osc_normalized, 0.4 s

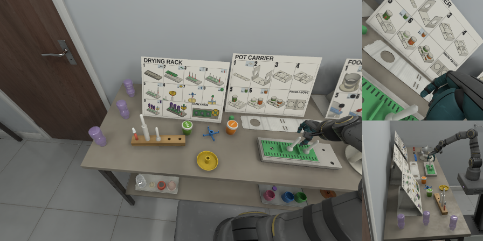R 430 -276 132, 0 0 -100, 98 -18 0, 31, tips 13 10 105, 13 71 105, 5 36 63. Base. Head 5 50. Camera 16 165 679, 64 6 -77, 9 -100 0

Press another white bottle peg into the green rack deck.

[0.000, 0.001, -0.112, 0.000, 0.000, 0.000, 0.62, 0.003, 0.034, -0.003, 0.003, -0.036, -0.003, -0.002, 0.003, -0.008, 0.000, 0.000, 0.000, 0.000, 0.000]
